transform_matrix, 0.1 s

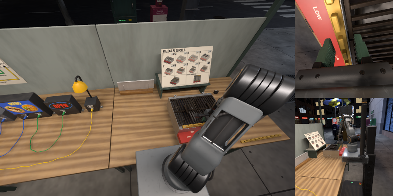R 288 -274 151, 0 0 -100, 100 -1 0, 42. Base. Head -8 50. Camera 16 155 802, 64 -9 -77, -14 -99 0
matrix: 0.006 1.000 0.003 0.288 1.000 -0.006 0.002 -0.274 0.002 0.003 -1.000 0.151; gripper: 0.042
base: 0.000 0.000 0.000
head: -0.142 0.873

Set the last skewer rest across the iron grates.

matrix: 0.006 1.000 0.003 0.288 1.000 -0.006 0.000 -0.275 0.000 0.003 -1.000 0.156
